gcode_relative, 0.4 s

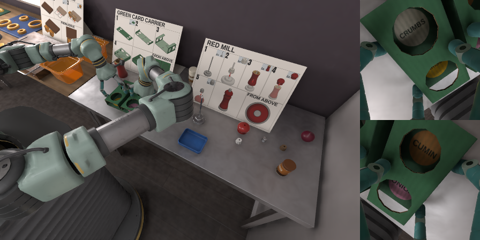R 548 -91 32, 1 33 -94, -1 -94 -33, 90, tips 0 -53 147, 46 27 147, -46 27 146. L 548 48 38, -1 -33 -94, 0 -94 33, 91, tips 0 52 147, 45 -31 147, -45 -31 147. Base. Camera 91 -525 682, 53 26 -81, 43 -90 0

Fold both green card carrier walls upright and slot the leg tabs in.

T1 G91 G1 X0.0 Y0.0 Z0.0 A0.0 B0.0 C0.0 S75.8
T1 M100 (middle) -0.1 -0.3 1.0
T2 G91 G1 X0.9 Y-1.3 Z-1.9 A4.1 B-0.4 C-0.1 S86.9
